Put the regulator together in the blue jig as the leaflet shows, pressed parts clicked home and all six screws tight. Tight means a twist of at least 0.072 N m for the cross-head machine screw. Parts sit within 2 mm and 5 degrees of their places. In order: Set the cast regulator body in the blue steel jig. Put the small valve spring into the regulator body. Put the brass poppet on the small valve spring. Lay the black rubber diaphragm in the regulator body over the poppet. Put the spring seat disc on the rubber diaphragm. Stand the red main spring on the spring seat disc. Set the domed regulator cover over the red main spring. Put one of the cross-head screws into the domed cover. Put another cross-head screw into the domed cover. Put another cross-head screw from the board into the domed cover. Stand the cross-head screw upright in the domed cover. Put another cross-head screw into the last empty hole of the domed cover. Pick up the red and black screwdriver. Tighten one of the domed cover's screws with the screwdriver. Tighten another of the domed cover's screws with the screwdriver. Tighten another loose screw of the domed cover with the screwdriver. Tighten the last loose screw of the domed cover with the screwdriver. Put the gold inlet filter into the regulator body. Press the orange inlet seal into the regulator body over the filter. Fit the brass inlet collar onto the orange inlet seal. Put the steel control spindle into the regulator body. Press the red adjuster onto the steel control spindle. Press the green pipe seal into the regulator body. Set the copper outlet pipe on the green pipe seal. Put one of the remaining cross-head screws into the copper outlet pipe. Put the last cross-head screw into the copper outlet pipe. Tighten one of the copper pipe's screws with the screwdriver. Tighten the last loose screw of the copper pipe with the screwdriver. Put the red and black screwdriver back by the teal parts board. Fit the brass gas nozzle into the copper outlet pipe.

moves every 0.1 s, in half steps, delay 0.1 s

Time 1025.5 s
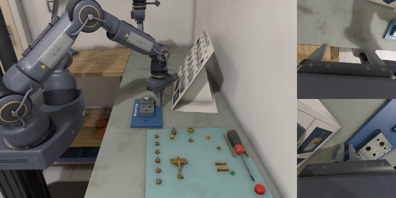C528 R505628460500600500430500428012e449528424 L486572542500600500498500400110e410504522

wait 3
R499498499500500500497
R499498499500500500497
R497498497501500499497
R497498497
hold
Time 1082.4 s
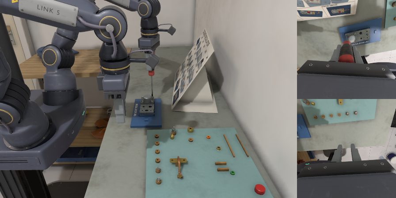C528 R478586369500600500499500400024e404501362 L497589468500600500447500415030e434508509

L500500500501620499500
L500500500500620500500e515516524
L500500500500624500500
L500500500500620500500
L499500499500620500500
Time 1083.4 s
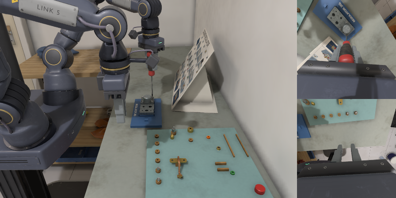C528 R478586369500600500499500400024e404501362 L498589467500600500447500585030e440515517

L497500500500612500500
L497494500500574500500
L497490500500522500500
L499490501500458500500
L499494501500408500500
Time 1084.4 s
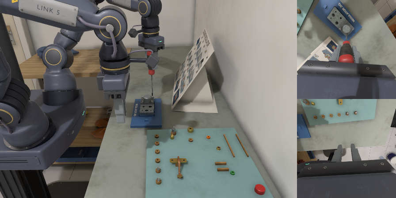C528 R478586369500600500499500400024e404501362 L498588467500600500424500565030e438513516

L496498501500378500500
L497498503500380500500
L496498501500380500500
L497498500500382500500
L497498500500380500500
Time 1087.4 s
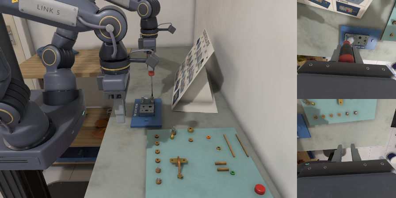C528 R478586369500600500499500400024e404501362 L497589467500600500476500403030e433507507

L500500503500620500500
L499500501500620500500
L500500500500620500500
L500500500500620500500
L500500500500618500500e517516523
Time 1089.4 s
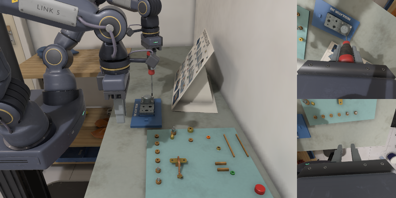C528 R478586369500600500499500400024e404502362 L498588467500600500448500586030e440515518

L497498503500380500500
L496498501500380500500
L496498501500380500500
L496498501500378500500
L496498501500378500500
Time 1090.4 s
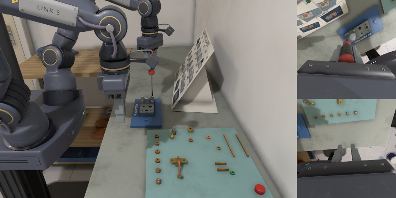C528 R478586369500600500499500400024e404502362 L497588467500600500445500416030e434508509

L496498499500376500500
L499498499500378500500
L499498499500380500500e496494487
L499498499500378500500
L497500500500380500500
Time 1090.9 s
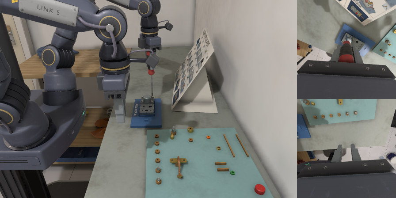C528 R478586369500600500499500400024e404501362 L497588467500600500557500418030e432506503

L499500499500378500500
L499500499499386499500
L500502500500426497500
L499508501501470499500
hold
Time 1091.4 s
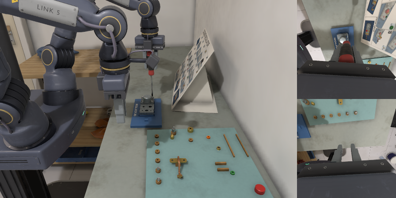C528 R478586369500600500499500400024e404501362 L497589467500600500598500480030e430505499

hold
hold
L496500501500548500500
L497500503500596500500
L497500503500620500500
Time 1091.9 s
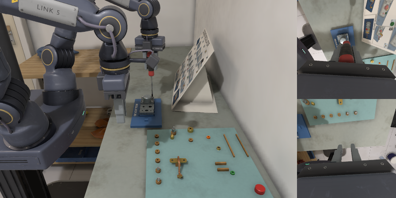C528 R478586369500600500499500400024e404501362 L497589467501600500592500460029e431505500

L497500503500622500500
L497500503500620500500
L499500501500620500500
L499500501500620500500
L499500501500622500500
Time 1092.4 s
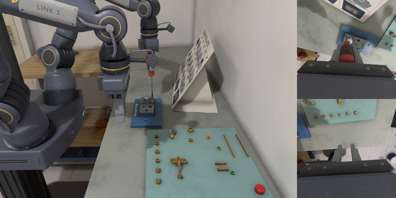C528 R478586369500600500499500400024e404501362 L497589467500600500508500400029e432507505

L499500501500620500500
L499500501500622500500
L499500501500622500500e515514524
L500500503500622500500
L500500503500620500500
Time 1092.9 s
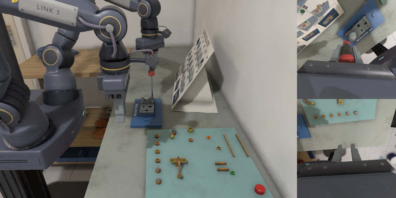C528 R478586369500600500499500400024e404501362 L497589467500600500417500444029e435509510

L500500500500622500500
L500500500500622500500
L500500500500622500500
L499500499499622499500
L499500499499622499500
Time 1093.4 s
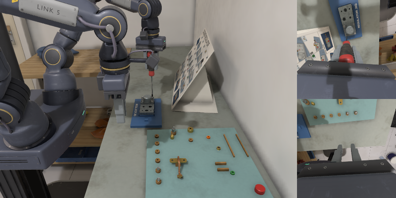C528 R478586369500600500499500400024e404501362 L498589467500600500411500546029e438513515

L499500499500620500500
L499500499500618500500
L499500499500622500500e517524523
L497500500499614499500
L497494500499574499500
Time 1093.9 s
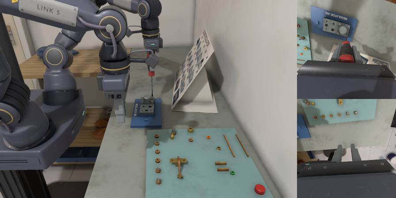C528 R478586369500600500499500400024e404501362 L498589467500600501498499600029e442517520

L497490500500522500500
L499490499500458500500
L499494501500408500500
L499496501500384500500
L497498503500378500500
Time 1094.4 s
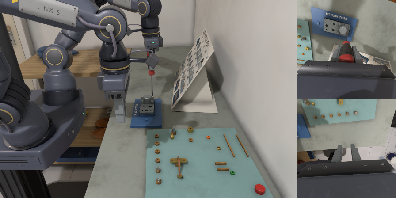C528 R478586369500600500499500400024e404501362 L498588467500600500468500595029e440516519

L497498503500380500500
L497498503500378500500
L497498500500378500500
L497498500500380500500
L496498501500378500500
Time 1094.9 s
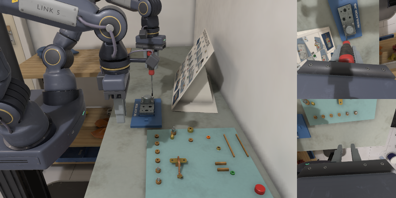C528 R478586369500600500499500400024e404501362 L498588467500600500404500528029e438512515

L496498501500378500500
L496498501500378500500
L497498500500380500500e493492487
L497498500500380500500
L497498500500378500500
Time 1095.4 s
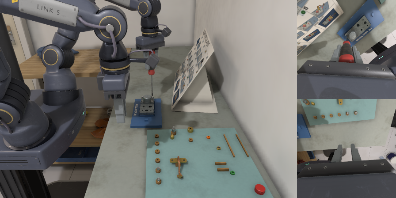C528 R478586369500600500499500400024e404501362 L497588467500600500437500422029e435509509

L496498499500378500500
L496498499500380500500
L497498500500378500500
L497498500500380500500
L499498499500380500500
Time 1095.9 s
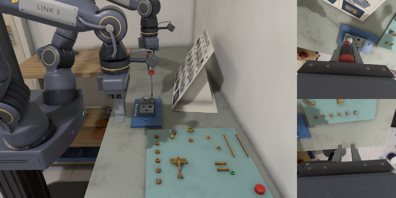C528 R478586369500600500499500400024e404501362 L497588467500600500529500404029e432507505

L499498499500380500500
L500498500501378499500
L500500500501388499500
L499504499499424499500
L499510501
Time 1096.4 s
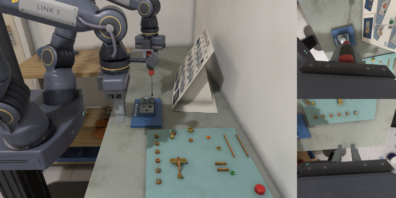C528 R478586369500600500499500400024e404501362 L497588467500600500597500475029e431505500

L497506503500496500500
L499502501500500500500
L497500500
hold
L497500500500508500500
L499500501500548500500
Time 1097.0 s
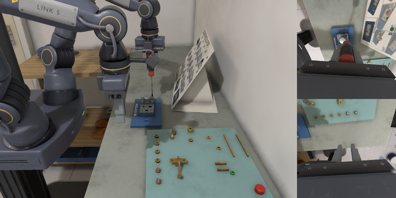C528 R478586369500600500499500400024e404501362 L497589467500600500598500480029e430505499

L497500503500592500500
L497500503500614500500
L497500503500618500500
L497500503500622500500e513512527
L497500503500620500500
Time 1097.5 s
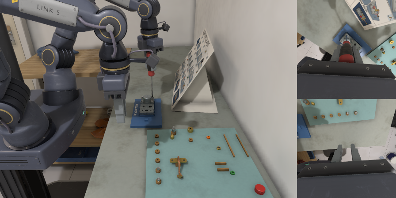C528 R478586369500600500499500400024e404501362 L497589467500600500550500413029e432506503

L499500501500622500500
L499500501500620500500
L499500501500624500500
L499500501500622500500
L499500501500620500500
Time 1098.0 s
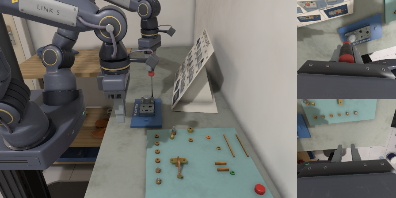C528 R478586369500600500499500400024e404501362 L497589467500600500438500421029e435509509

L499500501500620500500
L501500501499622499500
L500500500500622500500
L500500500500620500500
L500500500500622500500
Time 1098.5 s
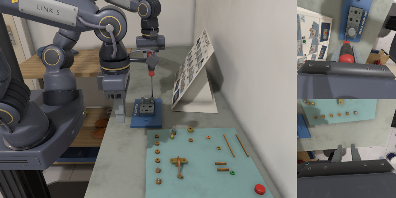C528 R478586369500600500499500400024e404501362 L498589467500600500400500506029e437511513

L500500500499620499500e517520523
L499500499500620500500
L499500499500618500500
L499500499500620500500
L499500499499622501500
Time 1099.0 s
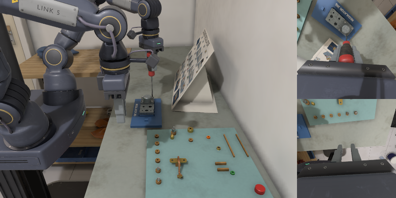C528 R478586369500600500499500400024e404502362 L498589467500600501456500590029e440515518

L499500499500614500500
L497494500499572499500
L497490500499522499500
L497490500500456500500
L499494501499404501500
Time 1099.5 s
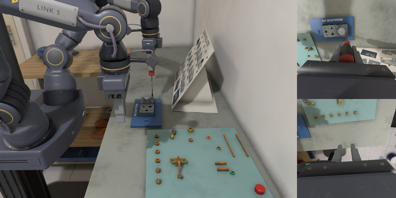C528 R478586369500600500499500400024e404502362 L498588467501600500515500599029e442518521

L499496501500380500500
L497498503500374500500
L496498501500376500500
L497498503500376500500e492488486
L496498501500374500500
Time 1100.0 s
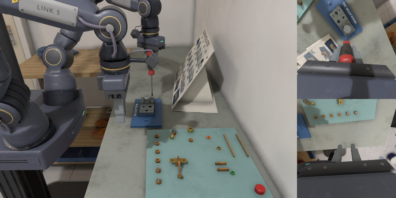C528 R478586369500600500499500400024e404501362 L498588467500600500415500553029e438513516

L496498501500372500500
L496498501500374500500
L497498500500374500500
L497498500500374500500
L497498500500372500500
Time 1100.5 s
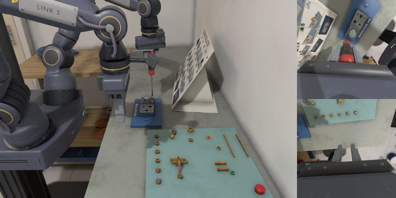C528 R478586369500600500499500400024e404501362 L498588467500600500410500456029e436510512

L497498500500374500500
L497500500500382500500
L497504500499424499500
L496508501500470500500
hold
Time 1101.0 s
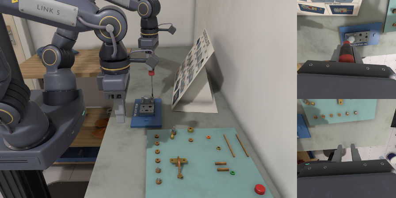C528 R478586369500600500499500400024e404501362 L497589467500600500479500402029e433508507

L497502500500500500500
hold
hold
L499502501500522500500
L499502501500544500500
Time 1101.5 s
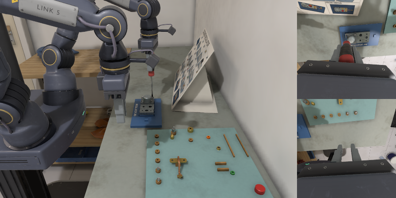C528 R478586369500600500499500400024e404501362 L497589467500600500479500402029e433508507

L499502501500556500500
L499502501500556500500
L499502501500556500500
L499502501500558500500
L499502501500558500500
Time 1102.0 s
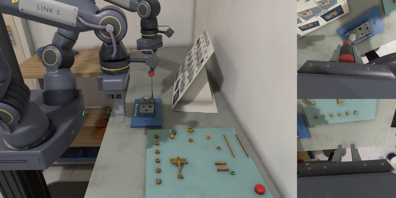C528 R478586369500600500499500400024e404501362 L497589467500600500436500423029e434509509

L499502501500558500500
L499502501500558500500
L499502501499556501500
L499502501499558501500e510510516
L499502501500558500500
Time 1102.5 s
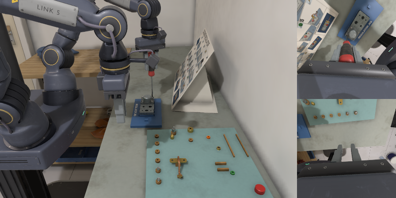C528 R478586369500600500499500400024e404501362 L498589468500600500407500462029e436510511

L499502501500558500500
L499502501500554500500
L499502501500544500500
L499502501500530500500
L499502501500524500500
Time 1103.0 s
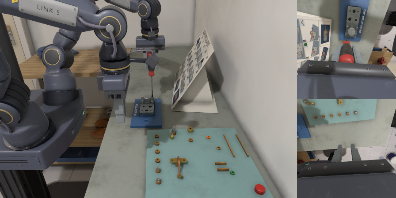C528 R478586369500600500499500400024e404501362 L498589468500600500400500504029e437511514

L499498501500494500500
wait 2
L497498500
hold
L497494500
L497488500
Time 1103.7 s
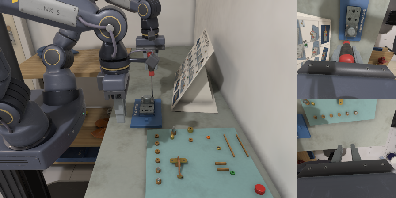C528 R478586369500600500499500400024e404501362 L498589468500600500400500504029e437512514

L497480500500480500500
L497474500500438500500
L496472501500404500500
L494474500499390499500
L492480494499388499500
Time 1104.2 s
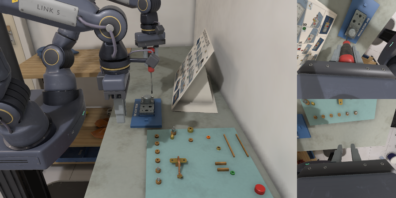C528 R478586369500600500499500400024e404501362 L497584468500600500410500457029e435510512

L485490487500390500500
L480496483500388500500
L479498481500390500500
L478498480500388500500
L478498480500388500500
